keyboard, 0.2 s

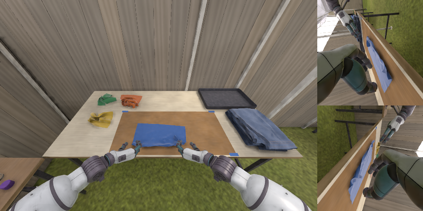R 184 664 350, 0 49 87, -100 0 0, 49, tips 21 23 153, 30 93 154, 6 93 155. L -180 664 350, 0 49 87, -100 0 0, 50, tips 21 -23 153, 30 -92 154, 6 -93 155. Base. Head 0 42. Camera 1549, 0 67 74, 100 0 0

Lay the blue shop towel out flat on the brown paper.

R> d6 r10 s1 k7 x1 L> a5 r11 s1 k7
